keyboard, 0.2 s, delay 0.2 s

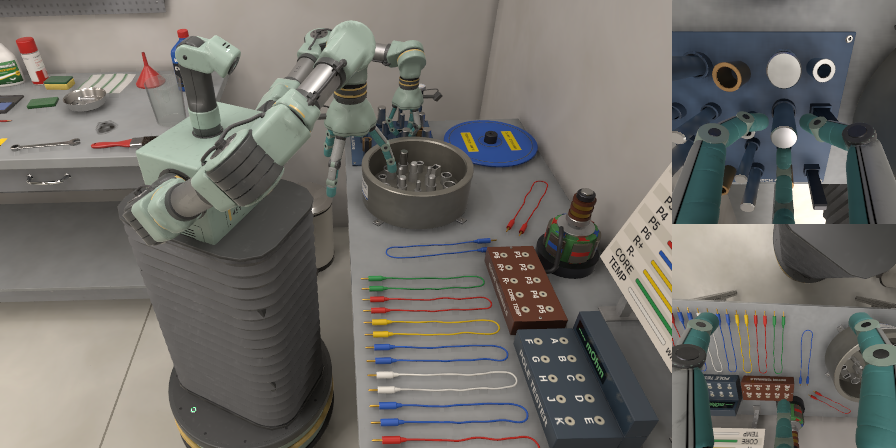R 15 544 853, 0 100 0, 45 0 89, 142, tips 0 -82 147, 71 41 147, -71 41 147. L 200 785 1441, 0 100 0, 51 0 -86, 40, tips 0 28 146, 24 -14 147, -24 -14 147. Base. Camera 1707, -2 63 78, 100 2 0

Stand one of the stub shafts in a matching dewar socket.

L> d1 f1 x14 thumb 0 -10 0 index -5 3 0 middle 8 5 0
